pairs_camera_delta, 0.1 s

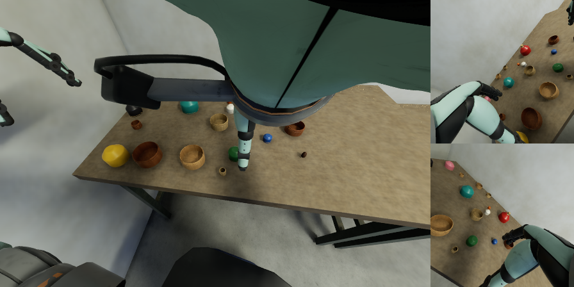R 51 -11 217, 7 64 77, 30 -75 59, 81, tips 13 -10 103, 18 89 104, 3 89 105. L -253 -69 210, 7 64 77, -30 75 -59, 81, tips 13 10 103, 18 -89 104, 3 -90 105. Base. Head 18 38. Camera 422, -7 -64 -77

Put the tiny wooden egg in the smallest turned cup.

R: position x=-1 y=-2 z=+3 rotation rx=-0.2 ry=+0.1 rz=+0.0 | L: position x=-1 y=-2 z=+3 rotation rx=-0.2 ry=+0.1 rz=-0.1 | base forward=-31 left=-27 turn_left=-0.4 | head pan=+0.1 tilt=+0.1
